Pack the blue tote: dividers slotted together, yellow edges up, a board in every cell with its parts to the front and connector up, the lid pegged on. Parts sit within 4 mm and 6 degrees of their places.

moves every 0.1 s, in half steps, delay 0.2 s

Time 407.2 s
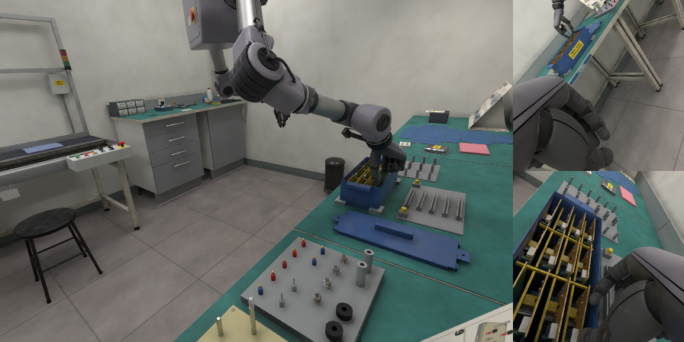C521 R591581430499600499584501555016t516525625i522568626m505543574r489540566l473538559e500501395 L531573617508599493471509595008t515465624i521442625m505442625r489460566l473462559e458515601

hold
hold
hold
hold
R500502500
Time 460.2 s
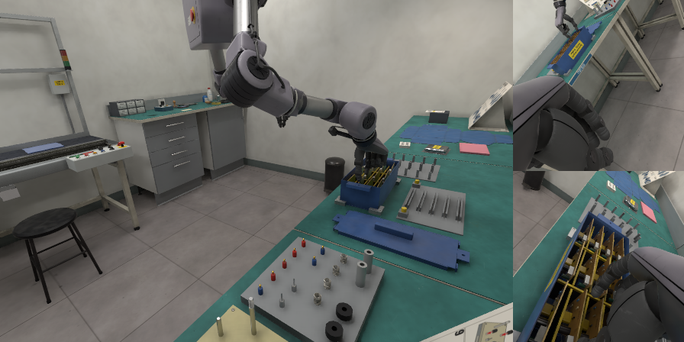C521 R583581440499600498575502566031t515515624i523578625m505544574r489540566l473538559e495504398 L531573617508599493471509595008t515465624i521442625m505442625r489460566l473462559e458515601

R513504490501526499500
R514504491501524499500
R510504493500518497500
R504506496500510497500
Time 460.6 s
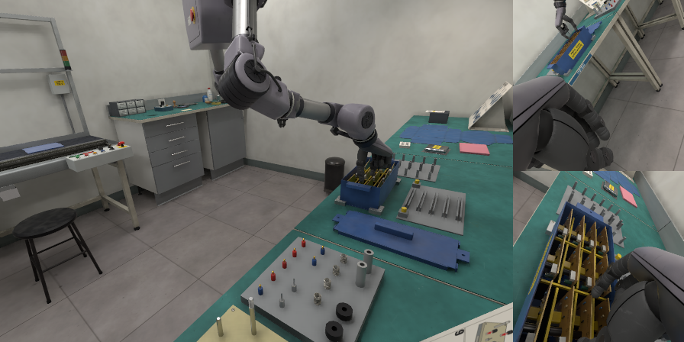C521 R585581438499600500586501552031t515515624i523578625m505544574r489540566l473538559e493505400 L531573617508599493471509595008t515465624i521442625m505442625r489460566l473462559e458515601

R501510499
R500510500
R500508500
R500508500500498500500
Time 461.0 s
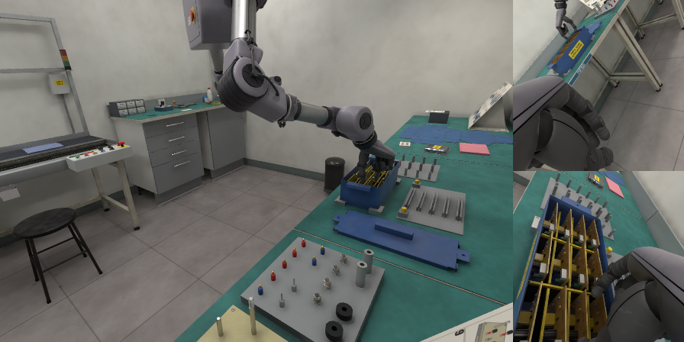C521 R587583437501600500590499544031t515515624i523578625m505544574r489540566l473538559e492507402 L531573617508599493471509595008t515465624i521442625m505442625r489460566l473462559e458515601

R501506499500494500500
R503502500500490500500
R501500499500490500500
R500500500500490500500
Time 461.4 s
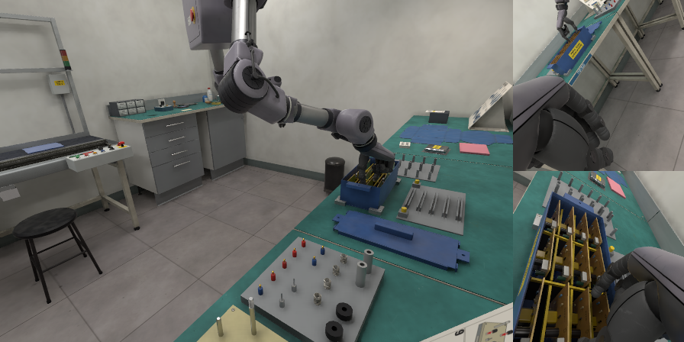C521 R587584437501600500589499546031t515515624i523578625m505544574r489540566l473538559e492508403 L531573617508599493471509595008t515465624i521442625m505442625r489460566l473462559e458515601

R499500499500490500500
R500500500500490500500
hold
R500500500500496503500
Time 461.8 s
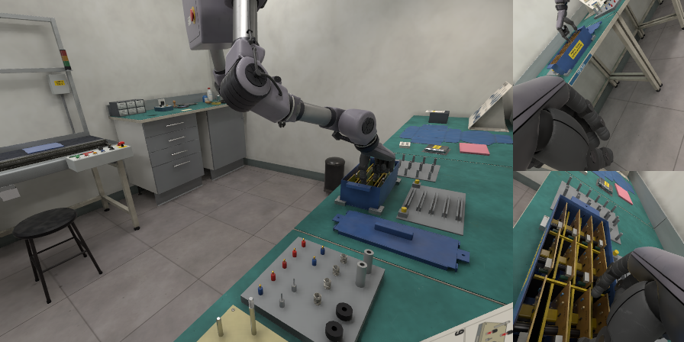C521 R587584437501600500585499552031t515515624i523578625m505544574r489540566l473538559e494507402 L531573617508599493471509595008t515465624i521442625m505442625r489460566l473462559e458515601

R500498500
R501494499500502500500
R500492500
R499490499500504500500
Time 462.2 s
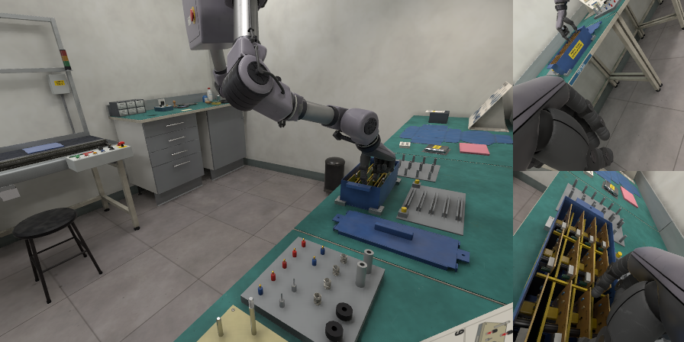C521 R587584437500600500584500555031t516515624i523578625m505544574r489540566l473538559e495506401 L531573617508599493471509595008t515465624i521442625m505442625r489460566l473462559e458515601

R501488496
R501486490500500500500
R504484476501492499500
R503482462501486499500
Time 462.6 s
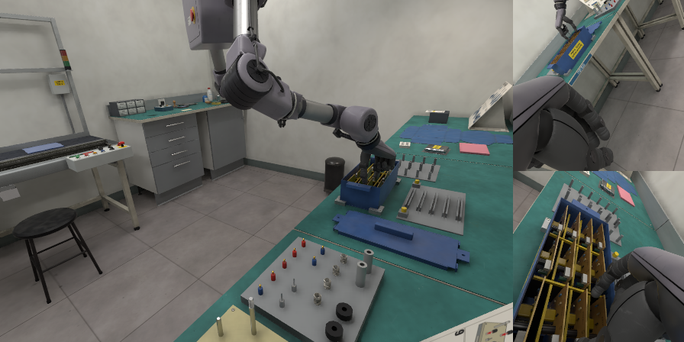C521 R587582436500600500585500553031t516515624i523578625m505544574r489540566l473538559e495505400 L531573617508599493471509595008t515465624i521442625m505442625r489460566l473462559e458515601

R505480452501484499500
R503482456500484500500
R502488469500488500500
R504492482500492500500
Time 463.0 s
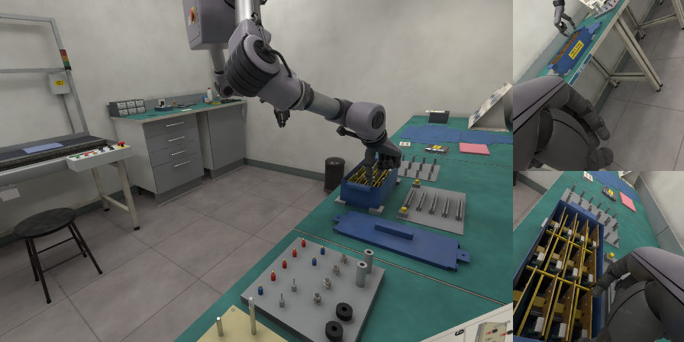C521 R588578430501600501581499559031t516515624i523578625m505544574r489540566l473538559e499496390 L531573617508599493471509595008t515465624i521442625m505442625r489460566l473462559e458515601

R501496493
hold
hold
hold
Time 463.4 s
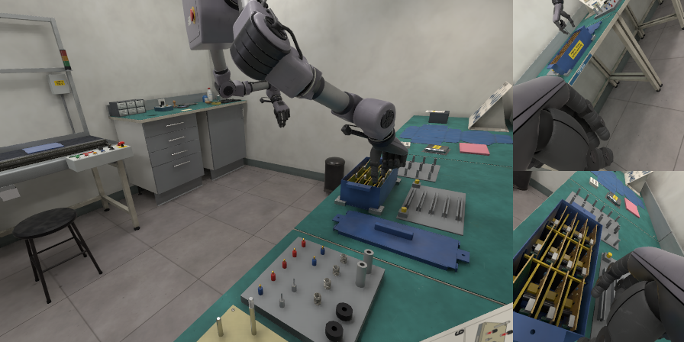C521 R588577425501600501577498564031t516515624i523578625m505544574r489540566l473538559e503489385 L531573617508599493471509595008t515465624i521442625m505442625r489460566l473462559e458515601

R500504486501496499500t499498501i500502501
R498506470501492499500
R492512448501486499500t500495500i501505500
R489516431503484497500t500499500i500501500
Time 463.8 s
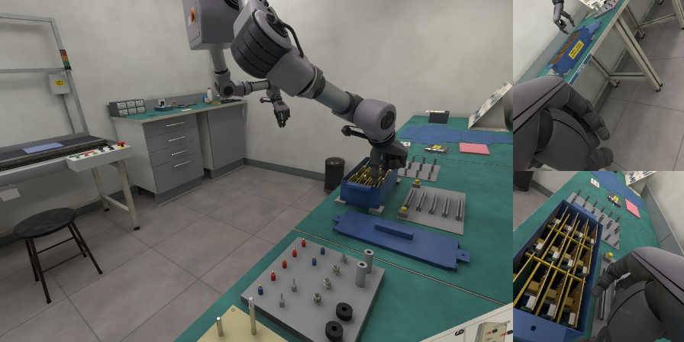C521 R588577424502600502575498566033t515514624i523579626m505544574r489540566l473538559e503488385 L531573618508599493471509595008t515465624i521442625m505442625r489460566l473462559e458515601

R488518422503482497500t500496500i500503500
R491514422503482497500t500499500i500501500
R494512425504480498500t500497500i500503500
R494512425504480498500i500501500
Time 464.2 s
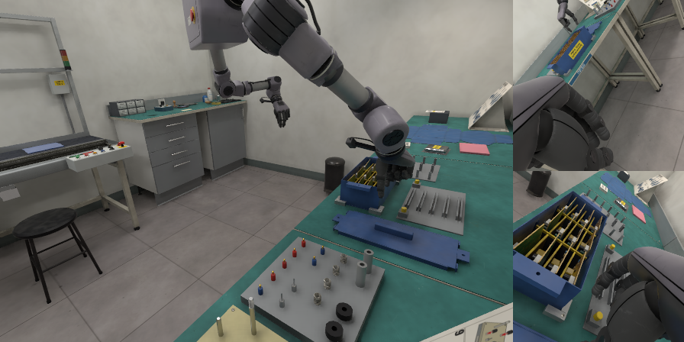C521 R586580410503600503567496574038t515510625i524582626m505544574r489540566l473538559e510479380 L531573617508599493471509595008t515465624i521442625m505442625r489460566l473462559e458515601

R494516431506482497500t500496500i500504500
R493522449504486498500i500501500
R492526468t500496500i500504500
R492530479i500501500
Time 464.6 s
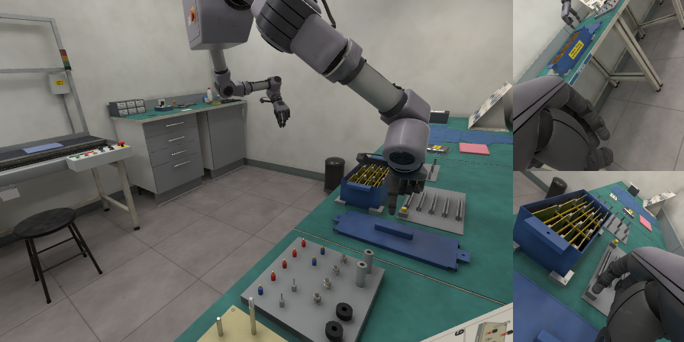C521 R585583395505600507557492581042t515507625i524585626m505544574r489540566l473538559e516478381 L531573617508599493471509595008t515465624i521442625m505442625r489460566l473462559e458515601

R495524487500500500500t500496500i500505500
R496518493t500494500i501507500
R497510497t500491500i501510500
Rt500489500i501511500
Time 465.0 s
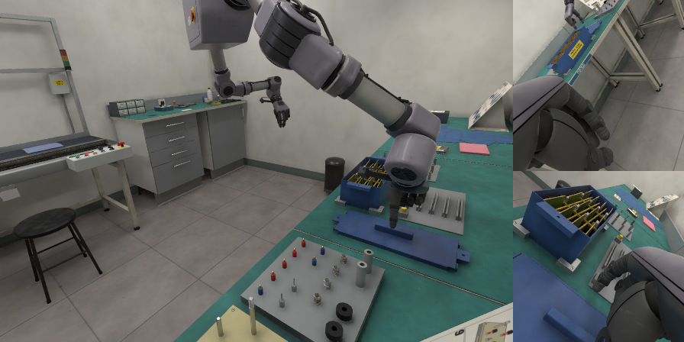C521 R584588391505600508556491583048t515503625i524589626m505544574r489540566l473538559e517485385 L531573617508599493471509595008t515465624i521442625m505442625r489460566l473462559e458515601

Rt500489499i501510499
Ri501507498
hold
Rt500498499
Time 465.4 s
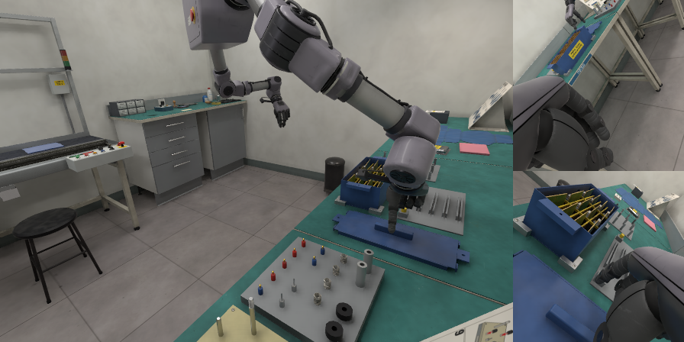C521 R583589391505600507556491583068t515491624i526603625m505544574r489540566l473538559e517487386 L531573617508599493471509595008t515465624i521442625m505442625r489460566l473462559e458515601

hold
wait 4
Rm500500507
Rm500505525
Rm500529545
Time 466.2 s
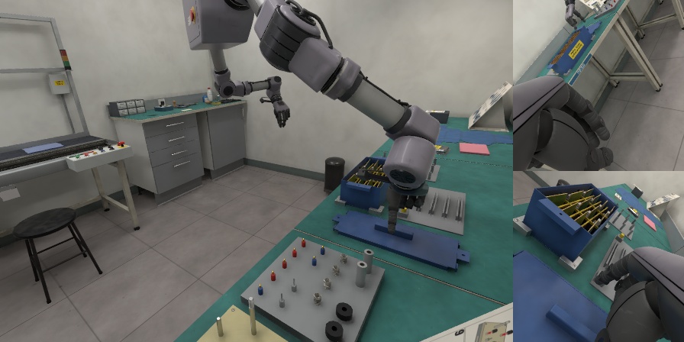C521 R583589391505600507556491583069t515488623i525601626m505544574r489540566l473538559e517487386 L531573617508599493471509595008t515465624i521442625m505442625r489460566l473462559e458515601

Ri501505498m500552542
Rm500552525
Rm500534506
Rm500518500
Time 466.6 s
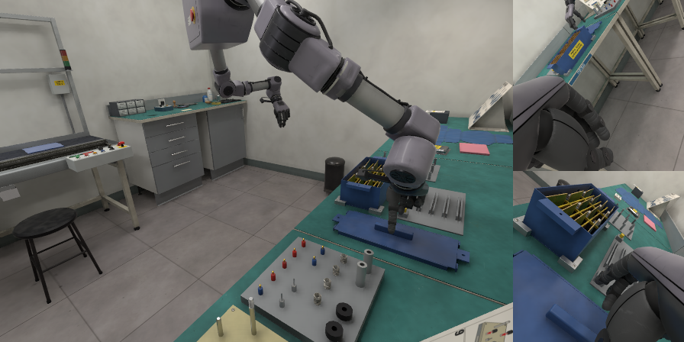C521 R583589391505600507556491583087t515488623i525601626m505579623r489540566l473538559e517487386 L531573617508599493471509595008t515465624i521442625m505442625r489460566l473462559e458515601

hold
hold
hold
hold
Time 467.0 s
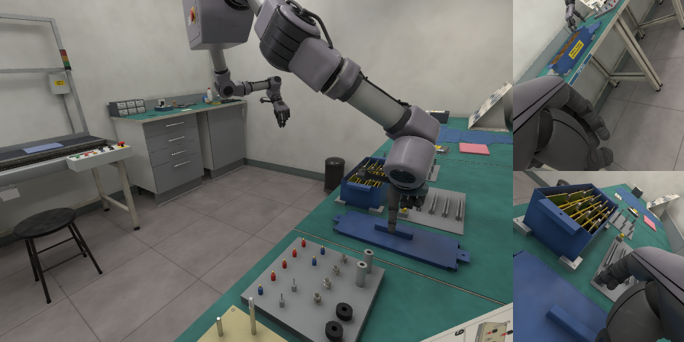C521 R583589391505600507556491583096t515488623i525601626m505606625r489540566l473538559e517487386 L531573617508599493471509595008t515465624i521442625m505442625r489460566l473462559e458515601

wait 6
Rt501503501i500502499m500496500
Rt501502501m500498500
R500504500t500506502i500501500
R500508500i500499499m500496500
R500512500t500507502i500502500m500497501
R499512501t500518502i500496501m500491501r500500498l500500499
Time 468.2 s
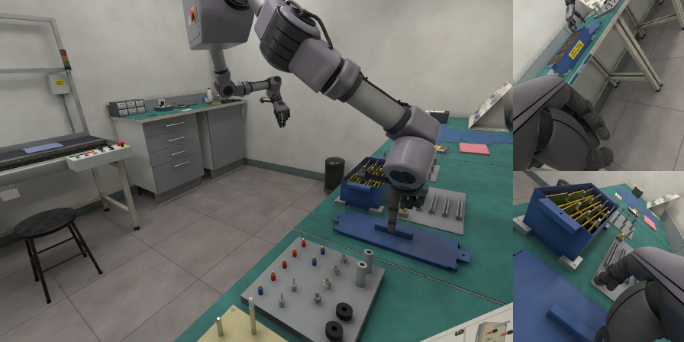C521 R583590391505600507556491583095t515492624i525600626m505604625r489540566l473538559e517487386 L531573617508599493471509595008t515465624i521442625m505442625r489460566l473462559e458515601

R499510501t500502500i500500499m500498500r500500501l500500501
R500510500t500501499i500495500m500496500r500500501l500500501
R500512500t500499498i499494499m500495499r500500501l500500501
R500512500t500506499i499492500m500491500
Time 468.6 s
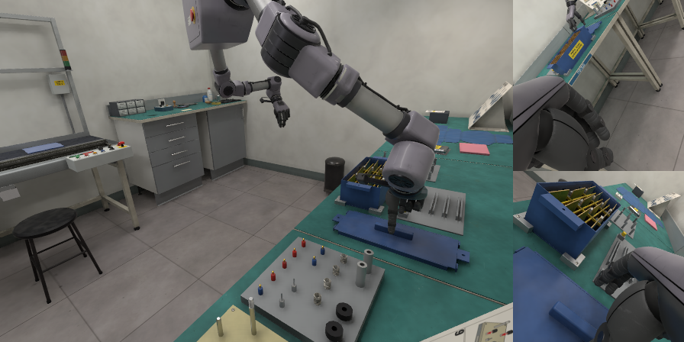C521 R583592391505600507556491583080t515502626i525597626m505597626r489540566l473538559e517489388 L531573617508599493471509595008t515465624i521442625m505442625r489460566l473462559e458515601

R500512500t500510500i499490500m500489500
R500512500t500511500i499490500m500489500
R501512501t500511500i499490500m500489500
R500512500t500510500i499490500m500489500
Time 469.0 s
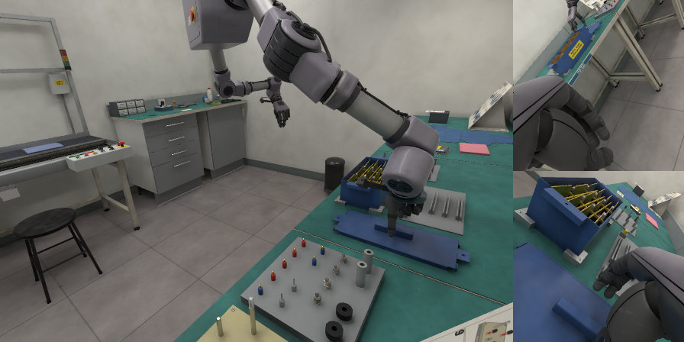C521 R583595391505600507556491583065t515507625i524588626m505588625r489540566l473538560e518492390 L531573617508599493471509595008t515465624i521442625m505442625r489460566l473462559e458515601

R500512500t500509500i499490500m500495500
R501514499t500507500i500495500m500495500
R500514500t500502500i500495500m500495500
R500510500t500503500i500496500
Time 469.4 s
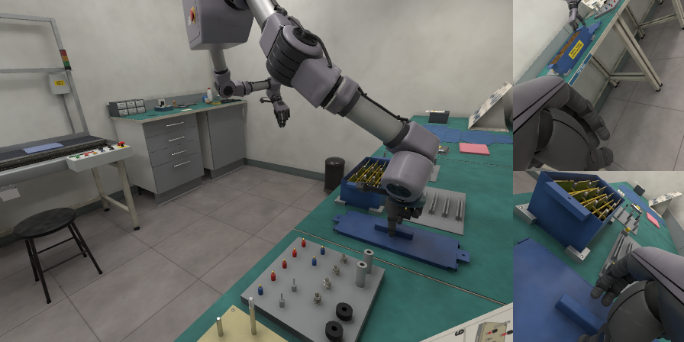C521 R583597391505600507556491583042t515519625i523575626m505577625r489540566l473538560e520494392 L531573617508599493471509595008t515465624i521442625m505442625r489460566l473462559e458515601

R499506499t500502499i500497499m500499499
Rt501511498i500494499m500496499r500500498l500500498
Rt500501500i500499500m500498500r500500501l500500499
Rt500502500i500498500r500500501
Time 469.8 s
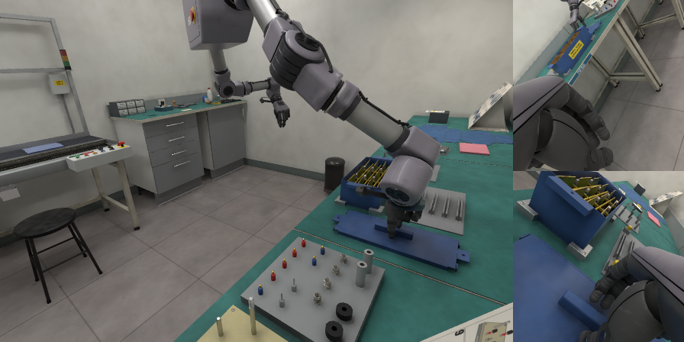C521 R583599391505600507556491583034t515523624i523571625m505572625r489540566l473538560e521496394 L531573617508599493471509595008t515465624i521442625m505442625r489460566l473462559e458515601

Rt499496501i500502501r500500501l500500501
Rt500499500i500498500m500499500
Rt500503500i500495500m500495500
Ri499494500
Rt500504500i499494500m500495500
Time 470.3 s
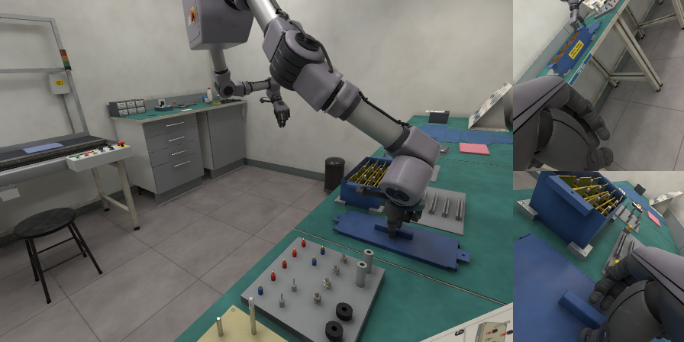C521 R583599391505600507556491583029t515525624i522569626m505570625r489540566l473538559e521496394 L531573617508599493471509595008t515465624i521442625m505442625r489460566l473462559e458515601

Rt500503500i499494500m500495500
Rt500503500i499494499m500495500
Rt500503500i499494500m500495500
Rt500504500i499495500m500495500
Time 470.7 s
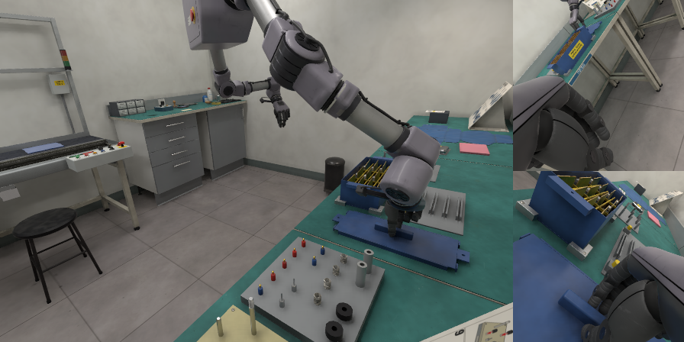C521 R583599391505600507556491583018t515529624i522561626m505563625r489540566l473538559e521496394 L531573617508599493471509595008t515465624i521442625m505442625r489460566l473462559e458515601

Rt500504500i500500499m500495500
Rt500499500i500501499m500495500
Rm500497500
Rt500507498i499493499m500498498r500500499
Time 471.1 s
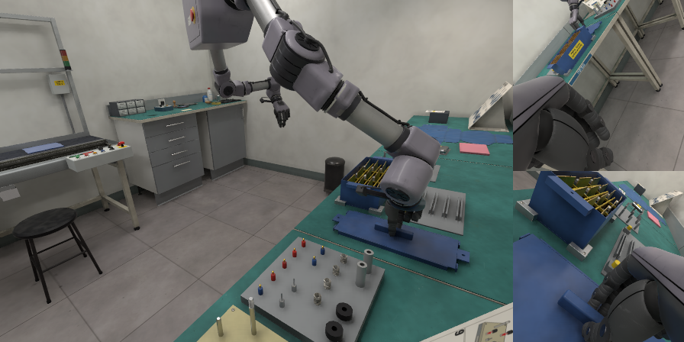C521 R583599391505600507556491583012t515532625i521559626m505558626r489540566l473538559e521496394 L531573617508599493471509595008t515465624i521442625m505442625r489460566l473462559e458515601

Rt501514496i499490498m500495497r500500497l500500498
Rt501519494i499489497m500492496
Rm500492496r500500497l500500497
Ri499490496r500500497
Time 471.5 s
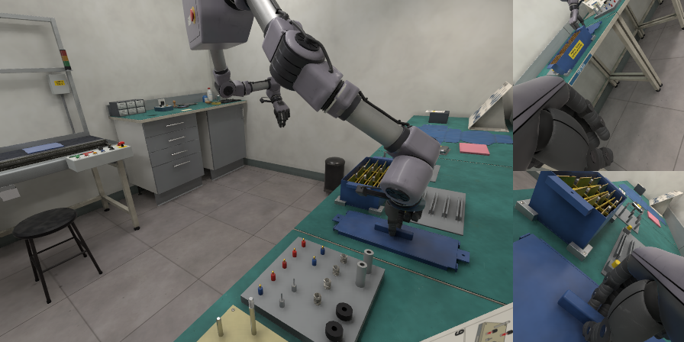C521 R583599391505600507556491583010t515532624i521557626m505557625r489540564l473538559e521496394 L531573617508599493471509595008t515465624i521442625m505442625r489460566l473462559e458515601

R500498500t502516495l500500498
R500496500r500500497l500500498
R500492500
R500486500m500493497r500501497l500500498
R501480499
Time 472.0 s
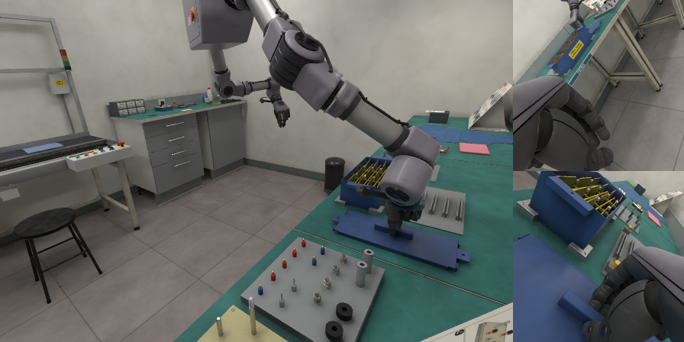C521 R583599391505600507556491583009t515533624i521557625m505556625r489540561l473538556e521496394 L531573617508599493471509595008t515465624i521442625m505442625r489460566l473462559e458515601

R500476497r500501498l500501498
R499464499
R499454499r500501498l500501498
R499448501
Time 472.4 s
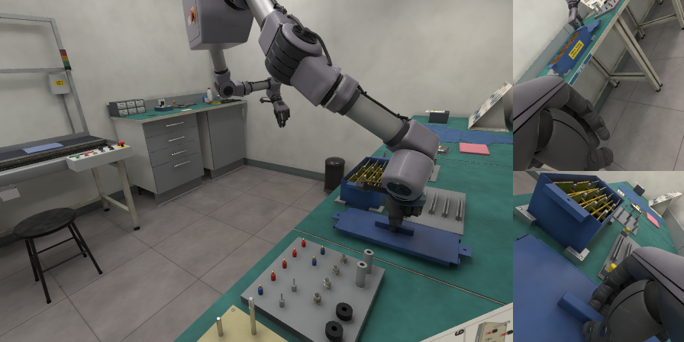C521 R583595391505600507556491583009t515532624i521557625m505556625r488541558l473538553e519493391 L531573617508599493471509595008t515465624i521442625m505442625r489460566l473462559e458515601

R500448503
R500448503m500494497r500501500l500501499
R500448500
R499452501
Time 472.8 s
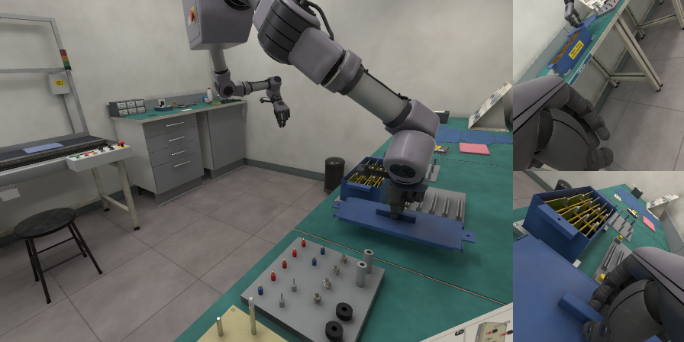C521 R583585391505600507556492583009t515532624i521557625m505556625r488542556l473539552e516482382 L531573617508599493471509595008t515465624i521442625m505442625r489460566l473462559e458515601

R499456501
R499468501
R500478500
hold
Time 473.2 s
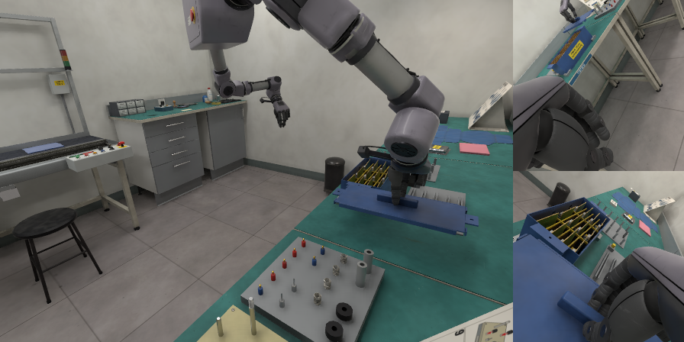C521 R583576392505600507556491582009t515533624i521557625m505556625r488543556l472540551e519468377 L531573617508599493471509595008t515465624i521442625m505442625r489460566l473462559e458515601

R500496500
hold
hold
R503498506
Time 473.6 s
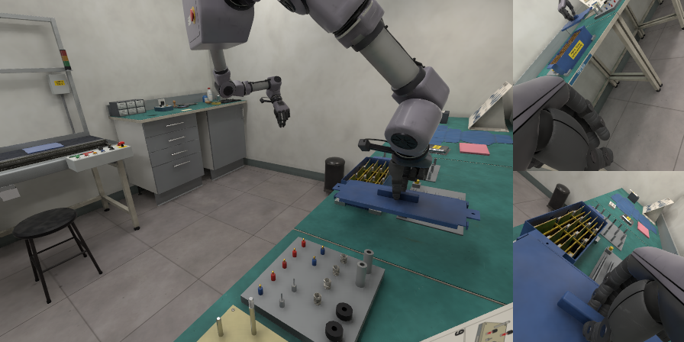C521 R582573392505600507556491583009t515533624i521557625m505556625r488543556l472540551e521463376 L531573617508599493471509595008t515465624i521442625m505442625r489460566l473462559e458515601

R507498515500502500500
R513500527
R518502534500504500500
R521500539500504500500
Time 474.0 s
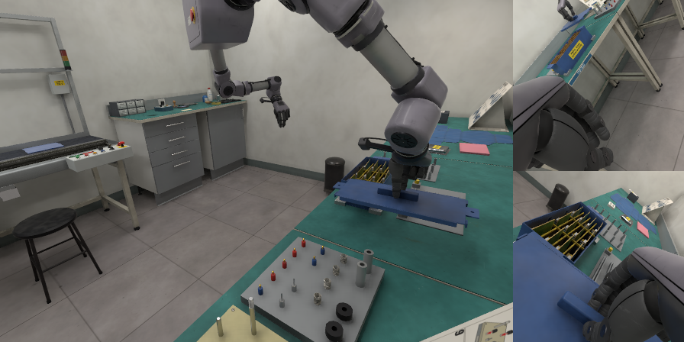C521 R583573394505600507556491582009t515533624i521557625m505556625r488543556l472540551e521463376 L531573617508599493471509595008t515465624i521442625m505442625r489460566l473462559e458515601

R521498542500504500500
R522498543500506500500t503517494i499490496l500501500
R521498545
R521498545500504500500
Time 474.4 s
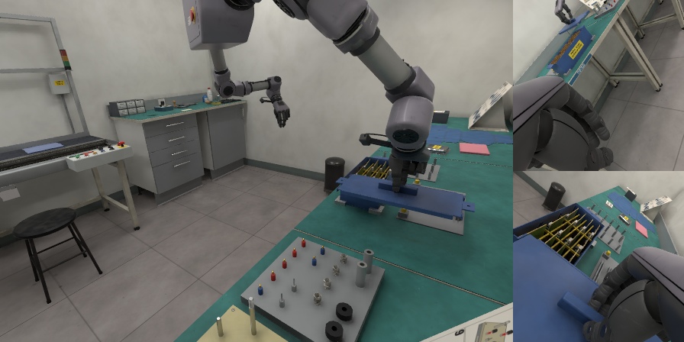C521 R588573402505600507559491581009t515533624i521557625m505556625r488543556l472540551e521465376 L531573617508599493471509595008t515465624i521442625m505442625r489460566l473462559e458515601

R522498546499504499500
R522500546499506499500
R519500543501506499500
R519498541501508499500
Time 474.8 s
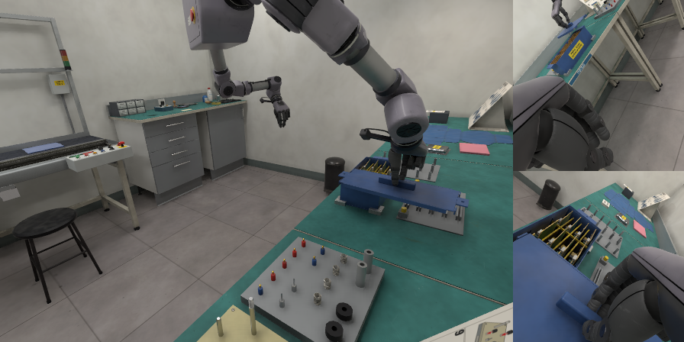C521 R592573411505600507561492579009t516533624i521557625m505556625r488543556l472541551e518470378 L531573617508599493471509595008t515465624i521442625m505442625r489460566l473462559e458515601

R519496541500508500500
R516498541500510500500
R514500541500514500500
R512500539499516499500
